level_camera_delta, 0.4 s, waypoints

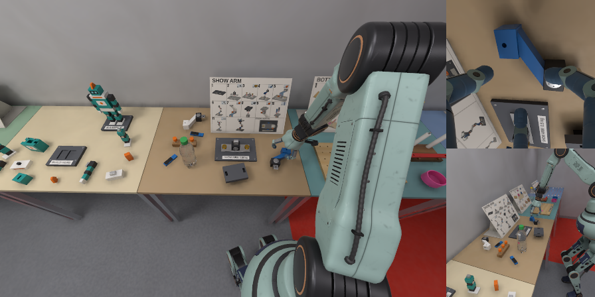R 291 688 486, -9 96 25, -65 13 -75, 66, tips 0 -44 146, 34 20 145, -34 20 146. Base. Camera 780, 0 82 58, 100 0 0

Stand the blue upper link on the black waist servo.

R532516504500547500511t500498501i506504501m494504501 B500500500
